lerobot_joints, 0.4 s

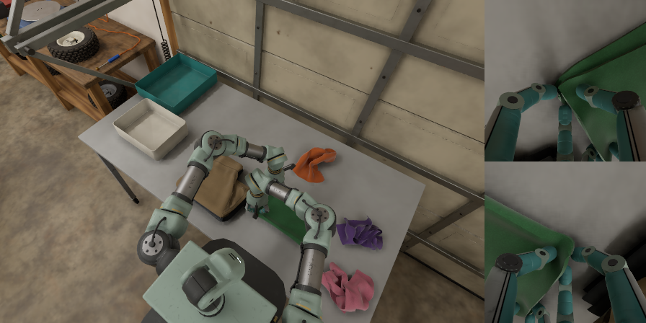R joints 88 -11 -106 76 -116 91 150, 445 136 839, 1 -5 -100, 0 100 -5, 20, tips 0 -21 147, 14 8 147, -15 8 147. L joints 98 20 -125 77 -91 69 -60, 576 135 838, 0 -6 -100, 0 -100 6, 26, tips 0 24 146, 18 -10 146, -16 -10 147. Torso joints 349. Base. Camera 1 -114 1959, 45 33 -83, 59 -81 0
{"right_j1.pos": 87.9, "right_j2.pos": -10.9, "right_j3.pos": -106.4, "right_j4.pos": 75.6, "right_j5.pos": -115.9, "right_j6.pos": 91.4, "right_j7.pos": 149.6, "right_grip.pos": 14, "right_thumb_x.pos": 0.0, "right_thumb_y.pos": -21.0, "right_thumb_z.pos": 147.1, "right_index_x.pos": 14.3, "right_index_y.pos": 8.3, "right_index_z.pos": 147.3, "right_middle_x.pos": -14.9, "right_middle_y.pos": 8.4, "right_middle_z.pos": 147.3, "left_j1.pos": 97.6, "left_j2.pos": 20.1, "left_j3.pos": -124.6, "left_j4.pos": 76.7, "left_j5.pos": -90.7, "left_j6.pos": 68.8, "left_j7.pos": -60.0, "left_grip.pos": 19, "left_thumb_x.pos": 0.0, "left_thumb_y.pos": 24.2, "left_thumb_z.pos": 146.5, "left_index_x.pos": 17.6, "left_index_y.pos": -10.2, "left_index_z.pos": 146.4, "left_middle_x.pos": -16.4, "left_middle_y.pos": -9.8, "left_middle_z.pos": 147.0, "t1.pos": 349.2, "forward.pos": 0.0, "left.pos": 0.0, "turn_left.pos": 0.0}

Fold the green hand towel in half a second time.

{"right_j1.pos": 87.6, "right_j2.pos": -10.7, "right_j3.pos": -106.3, "right_j4.pos": 75.6, "right_j5.pos": -116.0, "right_j6.pos": 91.0, "right_j7.pos": 149.7, "right_grip.pos": 6, "right_thumb_x.pos": 0.0, "right_thumb_y.pos": -20.3, "right_thumb_z.pos": 146.1, "right_index_x.pos": 7.3, "right_index_y.pos": 3.9, "right_index_z.pos": 146.5, "right_middle_x.pos": -6.8, "right_middle_y.pos": 4.1, "right_middle_z.pos": 146.2, "left_j1.pos": 97.5, "left_j2.pos": 20.0, "left_j3.pos": -124.9, "left_j4.pos": 76.5, "left_j5.pos": -90.8, "left_j6.pos": 68.9, "left_j7.pos": -60.0, "left_grip.pos": 11, "left_thumb_x.pos": 0.0, "left_thumb_y.pos": 23.9, "left_thumb_z.pos": 146.6, "left_index_x.pos": 11.3, "left_index_y.pos": -6.9, "left_index_z.pos": 146.4, "left_middle_x.pos": -8.8, "left_middle_y.pos": -5.0, "left_middle_z.pos": 146.4, "t1.pos": 349.0, "forward.pos": 0.1, "left.pos": 0.0, "turn_left.pos": 0.0}
